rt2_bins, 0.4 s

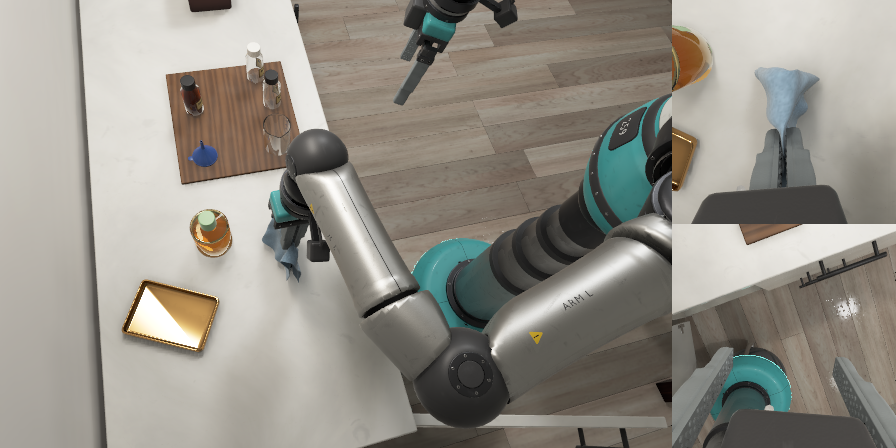R 393 31 214, 13 4 -99, 34 -94 0, 80. L 415 322 92, 7 9 -99, -67 -74 -12, 3. Camera 283 554 765, 12 -40 -91, -86 -50 11

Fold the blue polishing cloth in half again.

0 128 128 128 128 128 128 0 127 128 132 119 135 159 255
